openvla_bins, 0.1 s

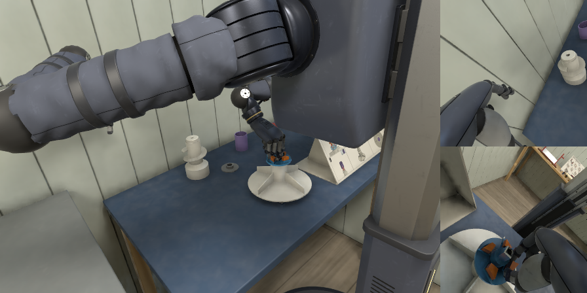R 177 33 918, 11 89 44, 73 23 -64, 3, tips 15 34 124, 16 60 125, 7 44 67, -10 42 59, -22 41 54. L -313 -71 824, 11 89 44, 10 43 -89, 96, tips 15 12 123, 24 -106 124, 7 -106 125, -10 -40 66, -21 -39 60. Base. Camera 587, -11 -89 -44

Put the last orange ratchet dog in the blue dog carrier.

128 128 129 128 128 128 11 128 125 128 128 130 128 128 128 128 128 128 128 128 128 128 128 128 128 128 128 128 255 128 128 128 128 128 128 128 128 128 128 128 128 128 128 128 128 128 128
